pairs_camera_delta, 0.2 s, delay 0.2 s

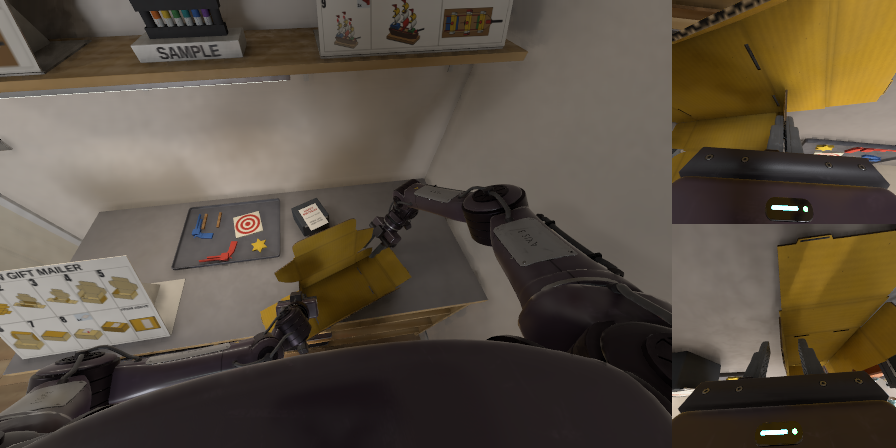R 122 97 832, -52 72 46, 47 69 -56, 40. L -115 241 726, -8 1 100, -99 12 -8, 2. Base. Head -9 54. Camera 1587, 0 -58 -82

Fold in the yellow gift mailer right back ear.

R: position x=+0 y=+0 z=+0 grip=-40 | L: position x=+0 y=+0 z=+0 rotation rx=+0.0 ry=-0.2 rz=+0.1 grip=-2 | base forward=+0 left=+0 turn_left=+0.0
